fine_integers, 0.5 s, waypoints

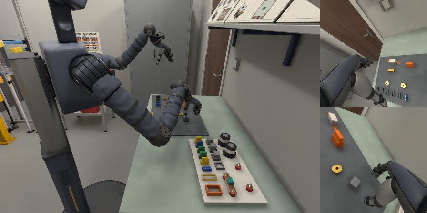R 595 -226 77, 0 -2 -100, 99 -11 0, 60, tips 14 9 124, 24 85 126, 7 84 126, -10 40 66, -21 39 60. L 615 70 340, 0 0 -100, -100 0 0, 96, tips 15 12 123, 21 -106 124, 4 -106 125, -13 -107 122, -28 -104 102. Base. Camera -74 -816 572, 53 72 -45, 81 -59 0
59508,-22605,7708,23347,20845,-216,6043,1445,898,12442,2390,8461,12568,667,8421,12565,-987,4022,6587,-2110,3900,5975,61502,7000,33998,-22214,22209,11,9600,1505,1198,12309,2111,-10564,12424,396,-10618,12530,-1255,-10691,12154,-2815,-10436,10223,0,0,0

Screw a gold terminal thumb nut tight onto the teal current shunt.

61193,-12700,5387,23414,20906,-82,6102,1451,907,12444,2388,8480,12568,671,8440,12568,-995,4039,6562,-2160,3909,5936,61503,7000,34001,-22216,22214,5,9600,1503,1196,12309,2112,-10564,12424,395,-10617,12530,-1256,-10692,12154,-2815,-10436,10223,1,-3,-2
